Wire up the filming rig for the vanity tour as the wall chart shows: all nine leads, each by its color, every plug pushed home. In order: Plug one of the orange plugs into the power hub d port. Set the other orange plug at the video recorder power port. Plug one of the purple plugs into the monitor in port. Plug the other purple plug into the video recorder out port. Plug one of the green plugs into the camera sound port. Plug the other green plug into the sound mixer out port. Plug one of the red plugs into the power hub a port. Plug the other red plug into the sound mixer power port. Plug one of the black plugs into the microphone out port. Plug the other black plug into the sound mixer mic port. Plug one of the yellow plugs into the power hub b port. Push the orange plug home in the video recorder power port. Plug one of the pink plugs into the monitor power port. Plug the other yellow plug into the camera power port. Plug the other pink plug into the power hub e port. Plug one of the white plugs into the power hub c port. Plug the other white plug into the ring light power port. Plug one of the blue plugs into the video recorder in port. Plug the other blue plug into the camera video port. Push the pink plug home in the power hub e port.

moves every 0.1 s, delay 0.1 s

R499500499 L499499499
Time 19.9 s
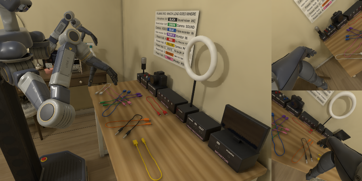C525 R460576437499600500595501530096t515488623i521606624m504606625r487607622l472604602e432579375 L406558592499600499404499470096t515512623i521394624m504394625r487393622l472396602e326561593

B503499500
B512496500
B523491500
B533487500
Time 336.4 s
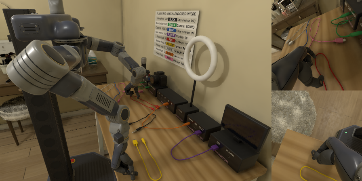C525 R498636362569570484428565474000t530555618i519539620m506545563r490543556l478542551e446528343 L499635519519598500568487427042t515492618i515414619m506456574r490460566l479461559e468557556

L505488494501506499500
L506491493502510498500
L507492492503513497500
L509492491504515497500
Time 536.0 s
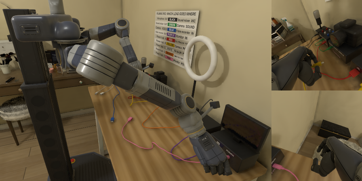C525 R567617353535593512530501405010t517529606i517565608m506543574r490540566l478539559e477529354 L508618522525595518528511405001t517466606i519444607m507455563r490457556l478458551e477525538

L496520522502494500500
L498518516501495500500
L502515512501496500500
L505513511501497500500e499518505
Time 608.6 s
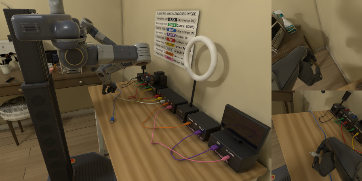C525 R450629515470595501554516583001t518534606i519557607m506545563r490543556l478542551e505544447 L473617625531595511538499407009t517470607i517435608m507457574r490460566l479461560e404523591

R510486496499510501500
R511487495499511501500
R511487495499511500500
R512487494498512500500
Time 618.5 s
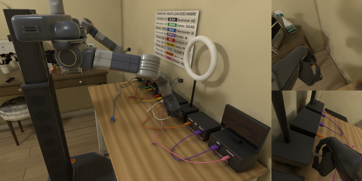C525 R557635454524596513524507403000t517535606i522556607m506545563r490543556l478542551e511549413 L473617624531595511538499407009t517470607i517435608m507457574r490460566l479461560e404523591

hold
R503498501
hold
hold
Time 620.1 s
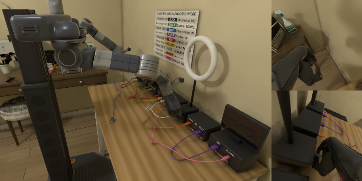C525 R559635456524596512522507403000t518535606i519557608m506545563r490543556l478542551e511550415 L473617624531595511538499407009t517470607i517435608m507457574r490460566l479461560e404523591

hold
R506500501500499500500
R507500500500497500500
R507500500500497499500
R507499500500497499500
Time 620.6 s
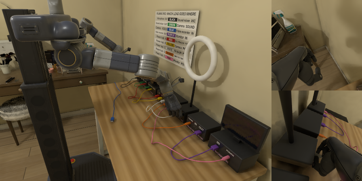C525 R559635456524596513525507403000t518535606i519557607m506545563r490543556l478542551e511550415 L473617624531594511538499407009t517470607i517435608m507457574r490460566l479461560e404523591

R507499500
R507500500
R505500499t501512494
R502501498500499500500
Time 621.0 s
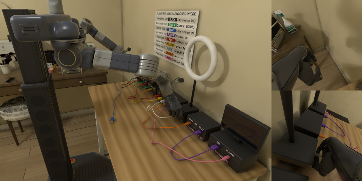C525 R559635455524596513527507404000t517535606i519557607m506545563r490543556l478542551e511549414 L473617624531595511538499407009t517470607i517435608m507457574r490460566l479461560e404523591

R500501497
R498500496500499500500
R497500496
R496501496
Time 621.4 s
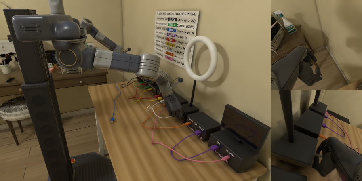C525 R559635455524596514528507404000t517535606i519556607m506545563r490543556l478542551e511549413 L473617625530595511538499407009t517470607i517435608m507457574r490460566l479461560e404523591

hold
R497500496
hold
hold
R499500497t501506497i501494497
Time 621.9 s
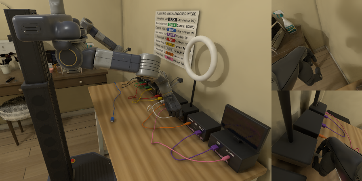C525 R559635455524596514528507404001t518535606i519556608m506545563r490543556l478542551e511549412 L473617625530595511538499407009t517470607i517435608m507457574r490460566l479461560e404523591

R500500498t500501500i500499500
Rt500499500i500502500
Rt500497501i500503500
Rt500496500i500504500
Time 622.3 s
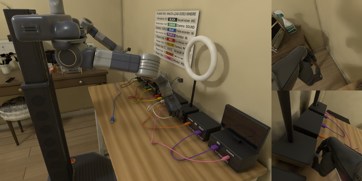C525 R559635455524596513528506404004t518533607i519558608m506545563r490543556l478542551e511549413 L473617624531595511538499407009t517470607i517435608m507457574r490460566l479461560e404523591

Rt500494500i499507500m500499503r500499502l500499501
Rt499495500m500500506r500497503l501498505
Rt499498500m500499507r500498506l500499503
R499499500t500501500m500500506r500499504l501498505
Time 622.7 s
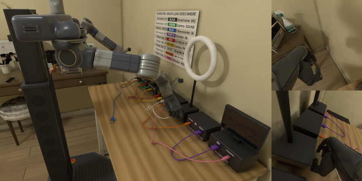C525 R559635454524596513528506404013t517527607i518565608m506544569r490540559l478540554e511549412 L473617624531595511538499407009t517470607i517435608m507457574r490460566l479461560e404523591

Rm500500505l501499504
Rr500500502
Rm500500502r500500502l500500502
R499498499r500500502l500500502
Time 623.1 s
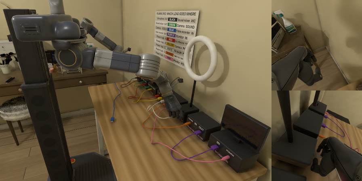C525 R559635455524596513528506404011t518528607i518565608m506544573r490540563l479539558e511549413 L473617624531595511538499407009t517470607i517435608m507457574r490460566l479461560e404523591

R499495498m500500501r500500502
R498491498r500500502
R497486498r500500502
R493483497500502500500
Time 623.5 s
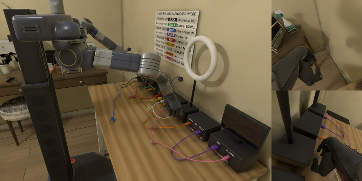C525 R558631454524596514528506404011t518529607i518565608m506544574r490540566l479539560e511546411 L473617624531595511538499407009t517470607i517435608m507457574r490460566l479461560e404523591

R487482496500505499500
R480483495499506498500
R475485494499507498500e500496495
R473488494499507498500
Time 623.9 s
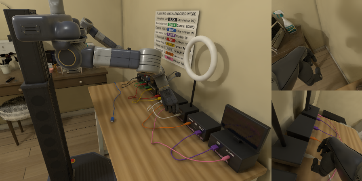C525 R550624453528596510520505402011t518529607i518565608m506544574r490540566l479539560e511543408 L473617625531595511538499407009t517470607i517435608m507457574r490460566l479461560e404523591

R474492495499506498500
R479496496500504499500
R486499497500502500500
R492500498
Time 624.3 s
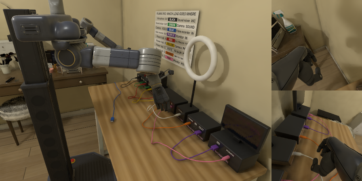C525 R542622451530595508514504401011t518529607i518565608m506544574r490540566l479539560e511542407 L473617624531595511538499407009t517470607i517435608m507457574r490460566l479461560e404523591

R496500499500501500500
hold
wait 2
Rt500500501i500501502
Rt500494508i498509510
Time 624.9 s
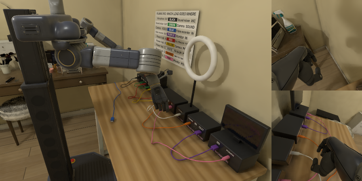C525 R541622451530595508513504401011t518529607i518565608m506544574r490540566l479539560e511542407 L473617624531595511538499407009t517470607i517435608m507457574r490460566l479461560e404523591

Rt501480517i497524517
Rt501467515i498532513
Rt500468507i500526505
Rt498479500
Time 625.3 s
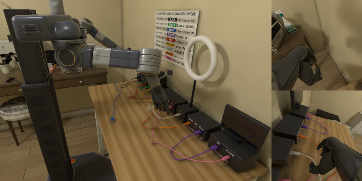C525 R541622451530595508513504401051t519503624i515595625m506544574r490540566l479539560e511542407 L473617624531595511538499407009t517470607i517435608m507457574r490460566l479461560e404523591

Rt496490499i500507499
hold
hold
R496499499500502500500t500501500i500498500
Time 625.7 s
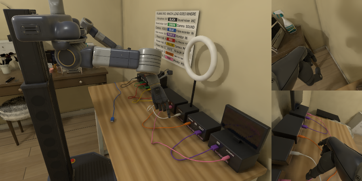C525 R541622451530595508513504401071t515488623i515604624m506544574r490540566l479539560e511542407 L473617624531595511538499407009t517470607i517435608m507457574r490460566l479461560e404523591

R492498498500504500500t500509501i500491501
R490498498500506500500t500516501i500488501
R489498498500507499500t500515501
R488498499499507499500t500512500i500496498
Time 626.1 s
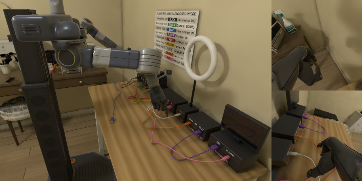C525 R538621451531595505506504400052t515500624i515592627m506544574r490540566l479539560e511543408 L473617624531595511538499407009t517470607i517435608m507457574r490460566l479461560e404523591

R487499499499507500500t500513500i500494499e501499507
R486499498500509500500t500513500i500490500e501494508
R484498499500510499500t500512500i500488500e501491509
R482498498500511499500t500509500i500489500e501491511
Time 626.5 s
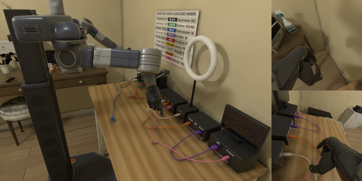C525 R532620451532595501493503400033t515515624i515583626m506544574r490540566l479539560e511541411 L473617625531595511538499407009t517470607i517435608m507457574r490460566l479461560e404523591

R480499498500512500500t500499500i500499500e502490512
R478498499499513500500t501507499i501492499m500500498r500500498l500500498e501492512
R477498500499514500500t500499500i500497500m499500500r500499500l500499500
R477499499500515499500t501508499i501490499m500500499r500500499l500500499e501499508
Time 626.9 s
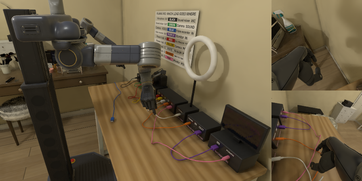C525 R523620451533594493475502403022t515522624i516574625m506544573r490540565l479539559e512538415 L473617624531595511538499407009t517470607i517435608m507457574r490460566l479461560e404523591

R475500499500516499500t499500500i499499500m500500501r500500501l500500501e501496510
R473499500499517499500t500507499i500494499m501500500r500501500l501500500
R472499501499518500500t499498500i499502500m500500501r500500501l500500501e500499508 Le502502500
R471500501500519500500e500495508 Le501503500
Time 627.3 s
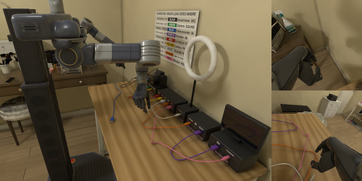C525 R512620451531594484451502413015t515526624i515569625m507544574r490540566l479539559e512537419 L473617624531595511538499407009t517470607i517435608m507457574r490460566l479461560e404523591

R471500500500519499500t500496501
R473500500499518499500
R474501501499518500500
R474502502499519501500
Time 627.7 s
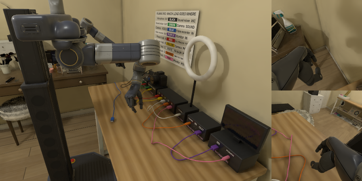C525 R500620452527593475428502430020t515522624i515571625m506544574r490540566l478539560e512538420 L473617625531595511538499407009t517470607i517435608m507457574r490460566l479461560e404523591

R474503503499519501500
R476504504500517500500
R477504504500516500500
R477505503499516500500
